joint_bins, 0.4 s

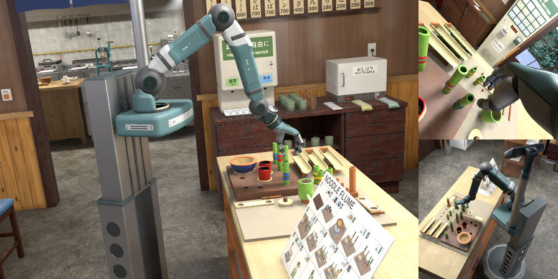R joints -30 48 119 -25 0, 500 268 183, 3 1 -100, 87 50 3, 33, tips 15 23 124, 24 71 125, 7 71 125. Torso joints 861. Base. Camera 880 -1406 736, -38 88 -27, 92 37 -8

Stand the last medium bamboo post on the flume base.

148 139 82 166 129 83 128 129 128 128 128 128 128 128 128 128 128 128 128
